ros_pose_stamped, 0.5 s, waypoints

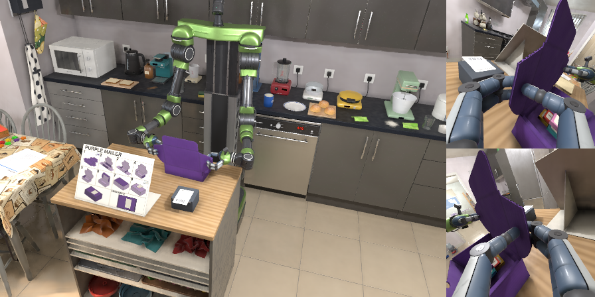R 618 -176 159, 69 72 -8, 68 -68 -26, 0, tips 0 -9 144, 12 7 146, -12 10 146. L 642 129 159, 62 -78 -9, -75 -62 25, 2, tips 0 10 129, 12 -8 130, -12 -11 131. Base. Camera 2192 637 1249, -82 -22 -52, -28 96 4
right_pose: {position: {x: 0.6177, y: -0.1758, z: 0.1590}, orientation: {x: -0.709, y: -0.197, z: -0.582, w: 0.347}}
right_gripper: {position: 0.0005}
right_thumb: {thumb_x: 0.0000, thumb_y: -0.0093, thumb_z: 0.1442}
right_index: {index_x: 0.0115, index_y: 0.0068, index_z: 0.1459}
right_middle: {middle_x: -0.0115, middle_y: 0.0097, middle_z: 0.1459}
left_pose: {position: {x: 0.6419, y: 0.1288, z: 0.1586}, orientation: {x: 0.699, y: -0.234, z: 0.565, w: 0.370}}
left_gripper: {position: 0.0023}
left_thumb: {thumb_x: 0.0000, thumb_y: 0.0098, thumb_z: 0.1286}
left_index: {index_x: 0.0115, index_y: -0.0084, index_z: 0.1305}
left_middle: {middle_x: -0.0115, middle_y: -0.0107, middle_z: 0.1305}
base: {forward: 0.0000, left: 0.0000, turn_left: 0.000}

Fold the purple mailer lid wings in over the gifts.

right_pose: {position: {x: 0.5824, y: -0.1550, z: 0.1614}, orientation: {x: -0.727, y: -0.123, z: -0.641, w: 0.212}}
right_gripper: {position: 0.0000}
right_thumb: {thumb_x: 0.0000, thumb_y: -0.0008, thumb_z: 0.1407}
right_index: {index_x: 0.0115, index_y: -0.0030, index_z: 0.1411}
right_middle: {middle_x: -0.0115, middle_y: -0.0003, middle_z: 0.1421}
left_pose: {position: {x: 0.6085, y: 0.1154, z: 0.1608}, orientation: {x: 0.720, y: -0.160, z: 0.631, w: 0.239}}
left_gripper: {position: 0.0000}
left_thumb: {thumb_x: 0.0000, thumb_y: 0.0029, thumb_z: 0.1245}
left_index: {index_x: 0.0115, index_y: -0.0040, index_z: 0.1279}
left_middle: {middle_x: -0.0115, middle_y: -0.0051, middle_z: 0.1277}
base: {forward: 0.0000, left: 0.0001, turn_left: 0.000}
